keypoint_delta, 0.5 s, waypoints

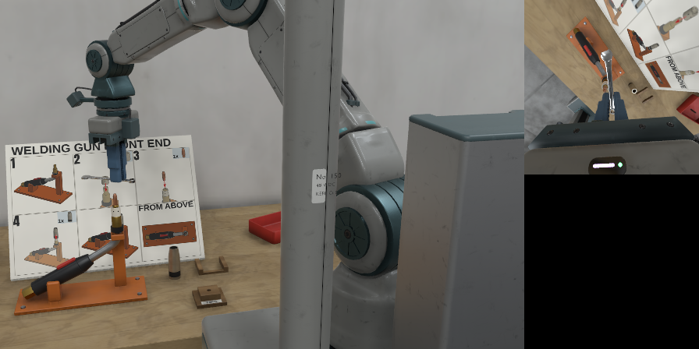R -280 323 1094, 0 100 0, 29 0 96, 8. Base. Camera 1373, 0 28 96, 100 -1 0

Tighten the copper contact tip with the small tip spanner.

R467513494501500508496500493 B500500500
